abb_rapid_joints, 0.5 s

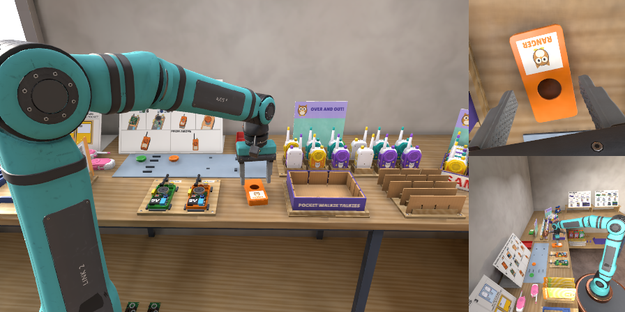R joints -20 -3 114 0 69 -45, 575 183 49, 0 0 -100, -90 43 0, 68. Base. Camera 97 -479 523, 47 77 -43, 85 -53 -2
MoveAbsJ [-19.7,-2.7,114.1,-0.2,68.7,-44.7], vmax, fine, tool0;
g_MoveTo 68.4;
Set_base [0.0,0.0,0.0];

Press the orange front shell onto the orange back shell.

MoveAbsJ [-19.6,-2.0,116.9,-0.3,64.7,-45.2], vmax, fine, tool0;
Set_base [0.1,-0.1,0.0];
